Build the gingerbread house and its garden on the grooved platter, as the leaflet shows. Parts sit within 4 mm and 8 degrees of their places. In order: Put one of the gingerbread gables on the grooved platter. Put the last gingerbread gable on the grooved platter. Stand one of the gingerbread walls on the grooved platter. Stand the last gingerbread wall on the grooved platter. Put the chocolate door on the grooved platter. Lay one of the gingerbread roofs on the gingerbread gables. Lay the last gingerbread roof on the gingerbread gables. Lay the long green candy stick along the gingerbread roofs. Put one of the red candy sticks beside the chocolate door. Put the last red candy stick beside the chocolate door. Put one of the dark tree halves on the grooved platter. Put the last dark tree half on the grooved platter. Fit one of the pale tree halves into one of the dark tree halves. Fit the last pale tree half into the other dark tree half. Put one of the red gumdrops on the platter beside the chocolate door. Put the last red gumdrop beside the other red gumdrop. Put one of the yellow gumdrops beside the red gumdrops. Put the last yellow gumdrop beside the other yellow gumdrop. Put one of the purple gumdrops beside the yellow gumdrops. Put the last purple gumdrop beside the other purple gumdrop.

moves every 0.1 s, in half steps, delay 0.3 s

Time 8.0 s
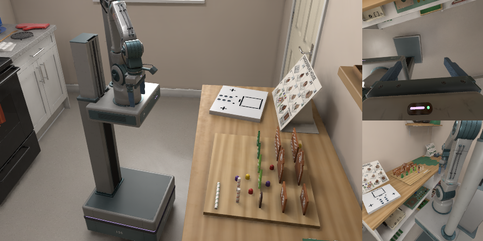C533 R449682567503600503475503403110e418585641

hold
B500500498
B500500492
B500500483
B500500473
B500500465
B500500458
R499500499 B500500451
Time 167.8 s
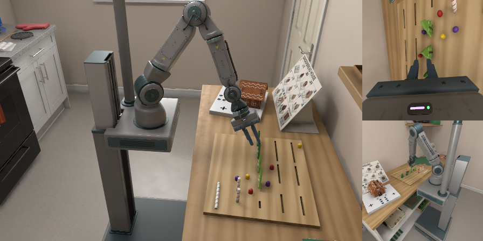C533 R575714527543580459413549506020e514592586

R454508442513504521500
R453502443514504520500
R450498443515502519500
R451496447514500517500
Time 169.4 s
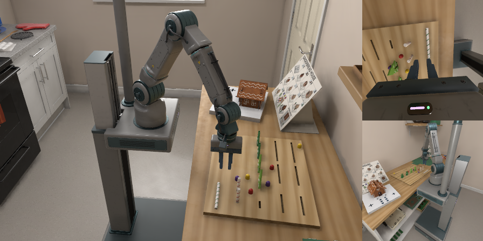C533 R538710487504600491401506516020e498590541

R486494491506500500500
R492496494e487500490
R494498497
hold
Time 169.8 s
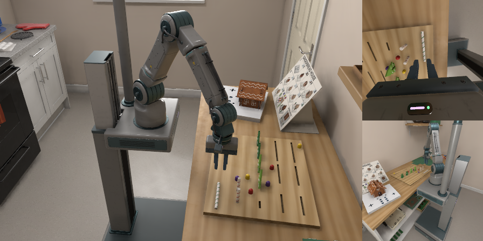C533 R534708484503600496401504515020e495589538

hold
hold
hold
R500506500500500500510
R501516501
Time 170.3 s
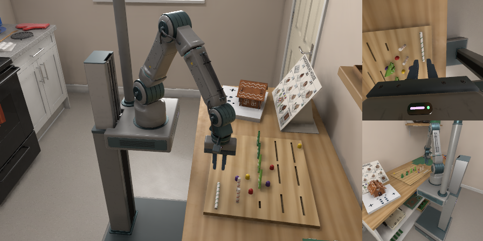C533 R533708484503600497401504515020e493589536

R500530500
R500542500
R497556500
R499566501
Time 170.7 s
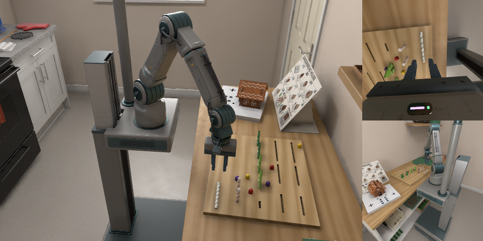C533 R533710484503600497401504515030e494590536

R499568501
R499566501
R497554500
R496542499
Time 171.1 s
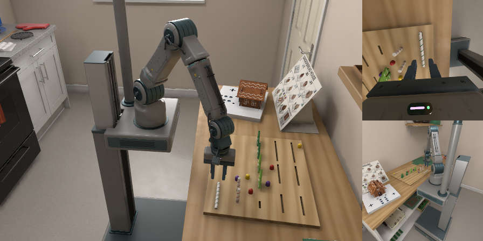C533 R532722484503600497401504516030e498594531

R499528499
R501518499
R501508499
hold
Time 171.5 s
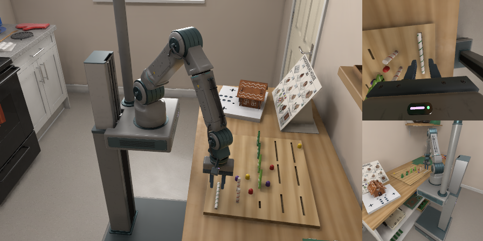C533 R532733484503600497401504515030e502600525

hold
hold
R500504500500500500494
R503508500
R503514500
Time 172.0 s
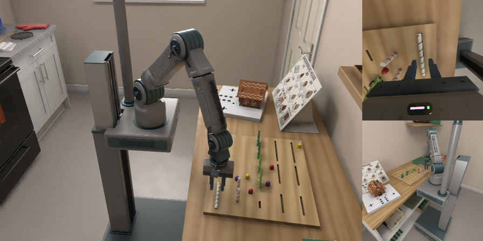C533 R532734484503600497401504515030e503602524

R503520500
R503524500
R503524500
R503516500
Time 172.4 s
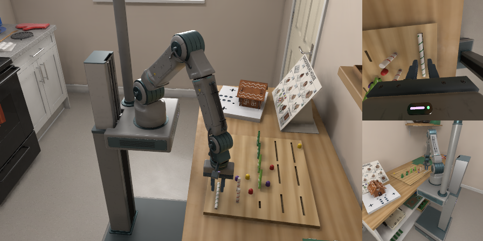C533 R533736484503600497401504515024e504603523

R503510500
hold
hold
hold
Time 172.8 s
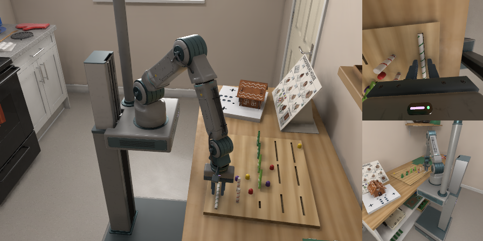C533 R533740484503600497401504515024e506606521

hold
R500502500
R500504500
R500506500
R500506500
R500506500
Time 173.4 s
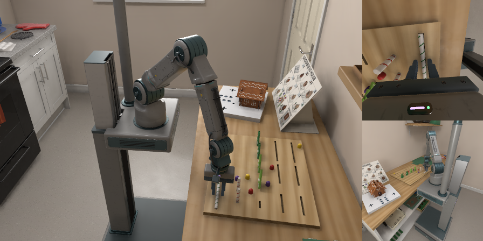C533 R533741483503600497401504515024e506606521

R500504500
R500504500
R500506500
R500506500
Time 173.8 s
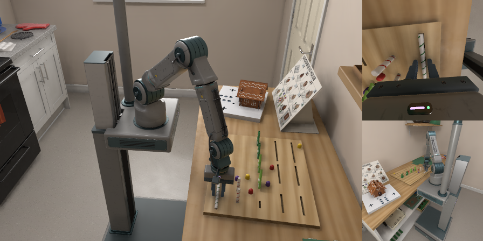C533 R533742483503600497401504515024e507607520

R500506500
hold
hold
hold
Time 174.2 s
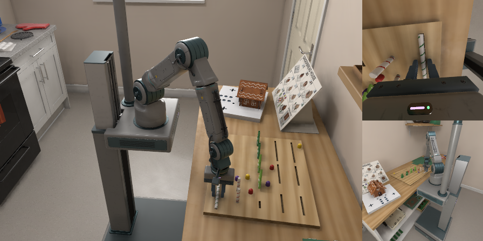C533 R533743483503600497401504515024e507608520

R499500501500498500496
R496500501
hold
R499500499500500500496
hold
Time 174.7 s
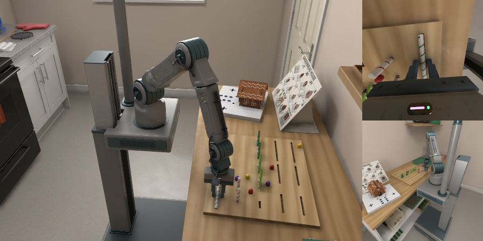C533 R533744483503600497401504515024e507608519

R500500500500500500496
hold
R500500500500500500497
hold
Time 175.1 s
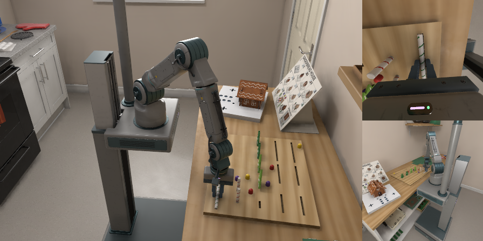C533 R533744483503600497401504515016e507608519

R500500500500500500497
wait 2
R499494501
R499488501
R500478500
R501470501
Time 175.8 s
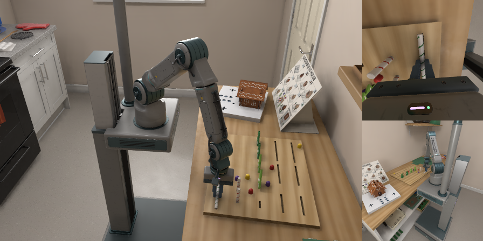C533 R533744483503600497401504515011e507608519

R500460503
R499452504
R500446511500498500500
R504444521500496500500
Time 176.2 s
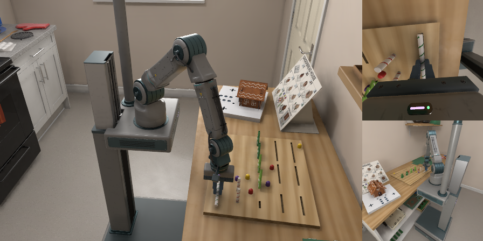C533 R533739484503600497401504515011e506605521

R511446543500492500500
R515450561500488500500
R519454577501484501500
R520458581501484501500
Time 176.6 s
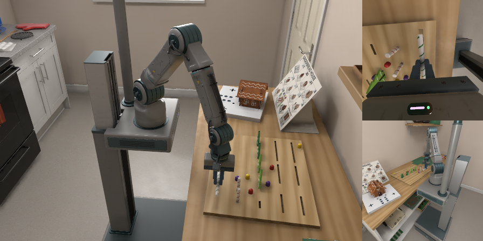C533 R533728487504600497401504513011e502598528

R519458582500484500500e477466553
R519458582500484500500
R519462582500482500500
R522468585501482501500
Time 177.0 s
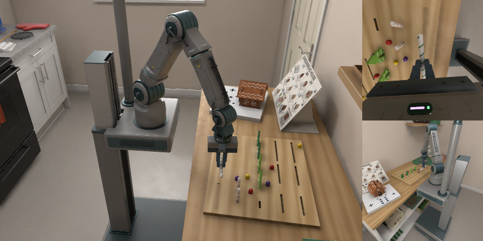C533 R537718502504600497400504502011e499590540

R523472589501482501500
R525472591500480500500
R529476589500480500500
R532480587501480499500
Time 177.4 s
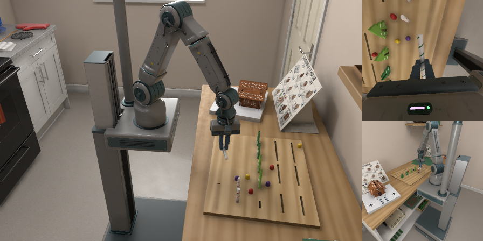C533 R541711520504600498401503489011e494584550

R532486584503480500500
R532490584501480501500
R534490587500478500500
R537488592500478500500
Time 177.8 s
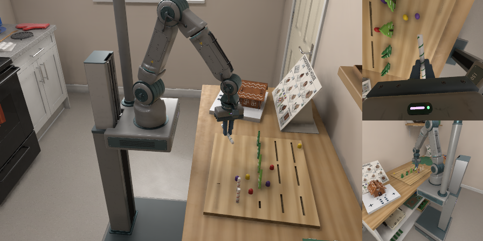C533 R547706538504600498403504475011e491582559

R536490594500478500500
R536492591500478500500
R534492587501478499500
R532490584501480499500
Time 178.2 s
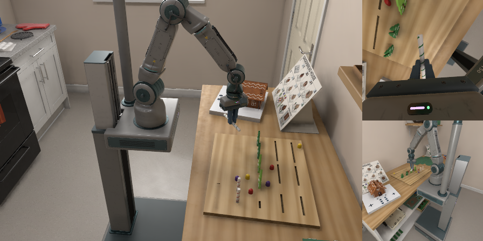C533 R554704557504600499408503460011e492581564

R529492584501480499500
R530494585500478500500
R532492587500478500500e528512514
R534490587500478500500
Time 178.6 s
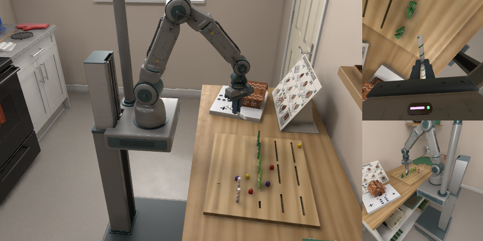C533 R560702575505600500415504447011e496582569

R536488585501480501500
R534488587501478501500
R533490585501478499500
R532492584501478499500
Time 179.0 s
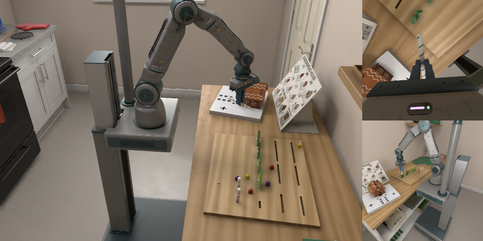C533 R567700593504600500425503434011e501584573

R532492584500480500500
R533492588500480500500
R536492594500478500500
R537492592501478499500
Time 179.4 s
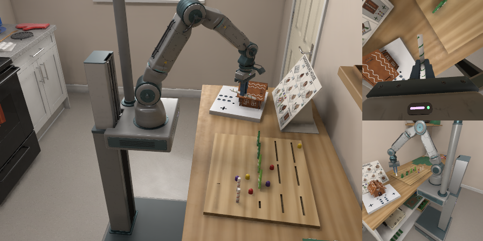C533 R573698611504600501436503423011e508588578

R537492589501480499500
R533492585500480500500
R533496585500480500500
R537500587501482499500
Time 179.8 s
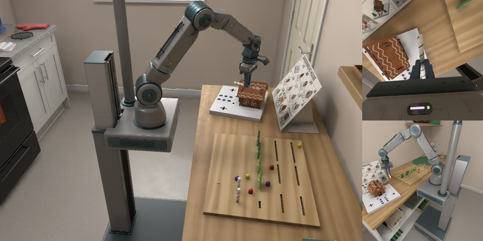C533 R581697630504600502448503415011e516594586

R542504585501486499500e543554544
R540506581500488500500
R537510570500490500500
R533514560501492499500
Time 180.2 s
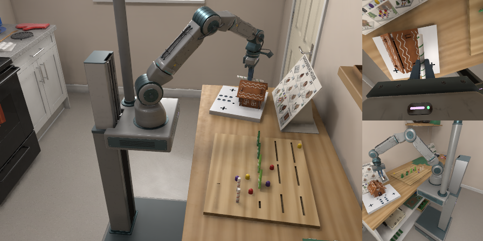C533 R588696648503600502460504408011e524602595

R524520538501494499500
R513526521
R506528509
R503526503
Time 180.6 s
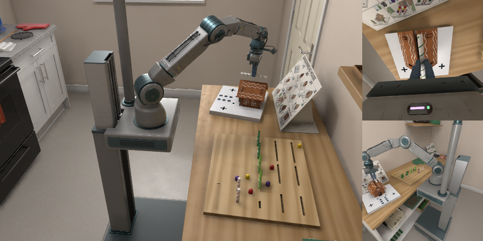C533 R595698662503600503466503406011e532614604

R500520500
R499512499
R499504499
hold
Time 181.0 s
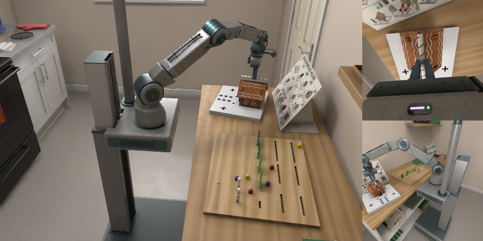C533 R596704664503600503467504406011e534619607

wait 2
R500500500
R501502499500498500500
R501504499
R501506499
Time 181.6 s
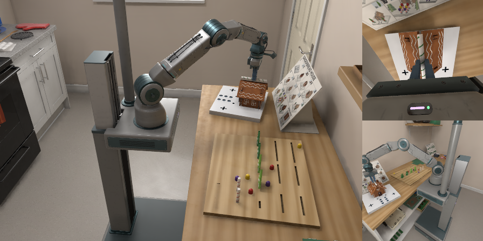C533 R596705664503600503467504406011e534619607

R499506499
hold
hold
R501500499
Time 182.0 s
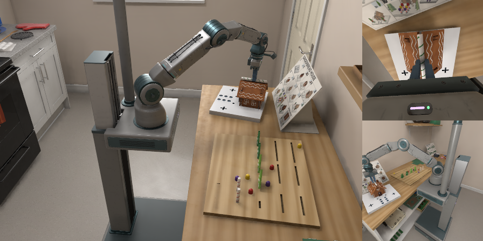C533 R596706664503600503468504405011e534620607

hold
R500502497
hold
R500502500
hold
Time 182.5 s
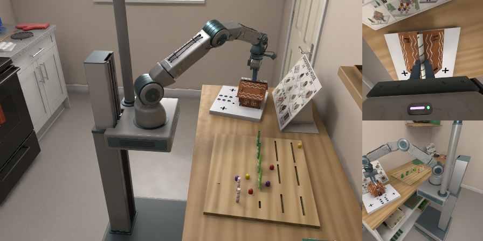C533 R596706664503600503468504405011e535620607

R500502500
R501502499
hold
R499502499
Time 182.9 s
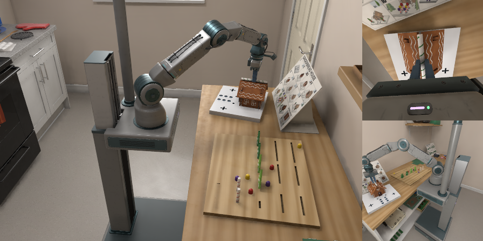C533 R597707664503600503468504405011e535620607

hold
R499502499
hold
R500502500
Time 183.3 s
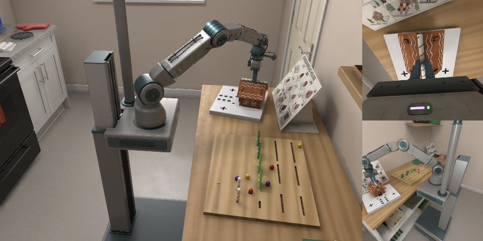C533 R597707663503600503468504405011e535620607

hold
hold
R500502500
hold
R500502500
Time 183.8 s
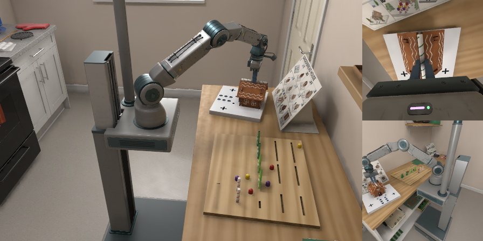C533 R596708663503600503468504405011e535620607

hold
R500502500
hold
R500500500
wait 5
R500500500500500500504
hold
hold
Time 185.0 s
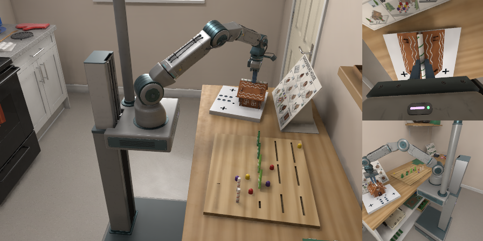C533 R596708663503600503468504405011e535620607

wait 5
R499494499500500500511
R499486499
R500476500
R500468500
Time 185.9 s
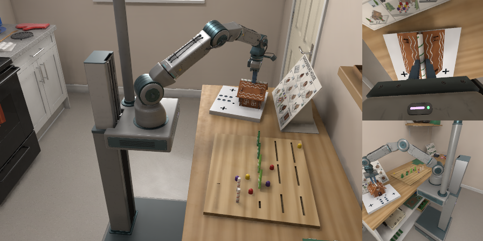C533 R596708663503600503468504405015e535620607

R496462496
R492462489499500499500
R476472470497500497500
R462486453499500496500
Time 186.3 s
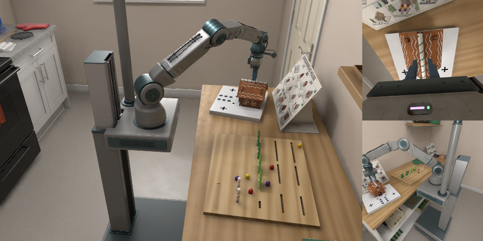C533 R596703663503600503468504405026e534619607

R451496433499500493500
R446500422497500494500
R444502415497500494500
R449502413497500494500
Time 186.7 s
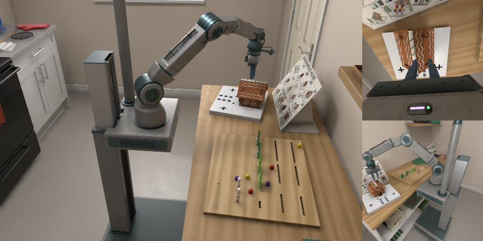C533 R591698656506600502468504405026e529610603

R453500412496500493500
R459500409496498493500
R467504406499496493500
R477510402499498493500
